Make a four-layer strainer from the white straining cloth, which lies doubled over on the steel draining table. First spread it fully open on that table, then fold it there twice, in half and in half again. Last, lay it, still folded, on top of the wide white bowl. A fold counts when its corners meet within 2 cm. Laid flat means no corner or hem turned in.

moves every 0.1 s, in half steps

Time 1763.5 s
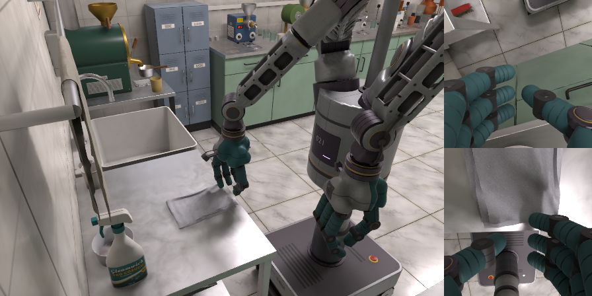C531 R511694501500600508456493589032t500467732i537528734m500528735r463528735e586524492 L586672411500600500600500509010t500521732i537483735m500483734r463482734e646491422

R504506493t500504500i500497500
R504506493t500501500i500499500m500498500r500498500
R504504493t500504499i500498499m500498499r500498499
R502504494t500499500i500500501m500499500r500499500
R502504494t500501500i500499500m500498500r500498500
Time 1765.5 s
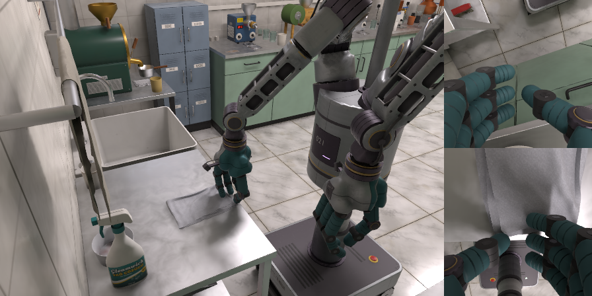C531 R512700496500600508456493589025t500472732i537525735m500525735r463525734e587530489 L586672411500600500600500509010t500521732i537483735m500483734r463482734e647491422

R502504504
R500504503
R500506503t500499501
hold
R502506504502500501500
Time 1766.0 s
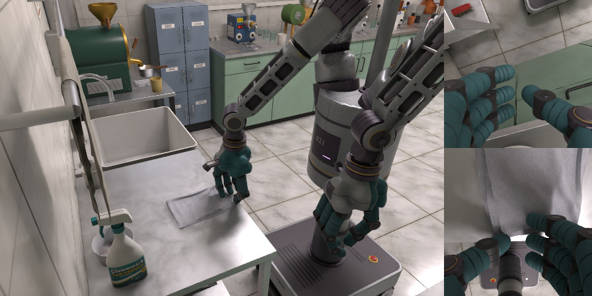C531 R512701496500600508456493589024t500473731i537525734m500525735r463525734e586530489 L586672412500600500600500509010t500521732i537483735m500483734r463482734e646491422

Rt500498502
hold
R502506504t500497502
R502506504
hold
Rt500500501m500499500
R502506501504498501500t500503499i500499499m500498499r500498499
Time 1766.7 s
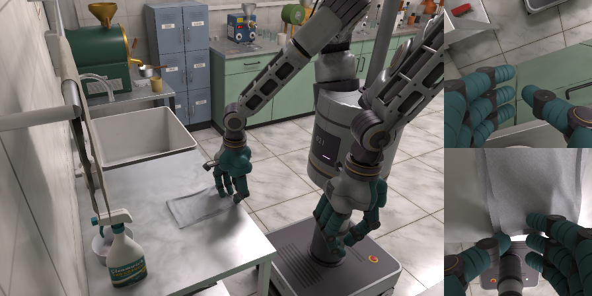C531 R512701496500600507456493589023t500474731i537525734m500525735r463525734e586530490 L586672412500600500600500509010t500521732i537483735m500483734r463482734e646491422

R503506500t500505498i500497499m500497499r500497499
R504506498m500497499
R504504501503498503500
R506502500
R506502500504498501500
